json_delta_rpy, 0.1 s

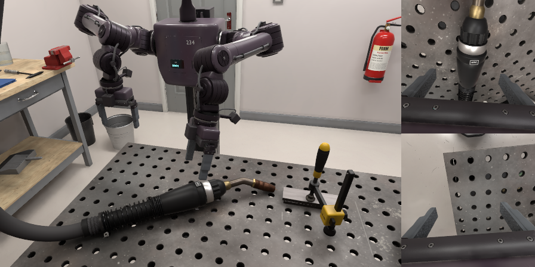R 557 -89 1004, 0 0 -100, 0 100 0, 110. L 691 218 974, 29 -17 -94, 80 58 15, 110. Camera 1279 426 1441, -82 -27 -51, -28 96 -4

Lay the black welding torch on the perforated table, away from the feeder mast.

{"left": {"position": {"x": 10.9, "y": -10.4, "z": -11.0}, "rotation": {"roll": -1.3, "pitch": -0.9, "yaw": -0.3}, "grip": 0.84}}
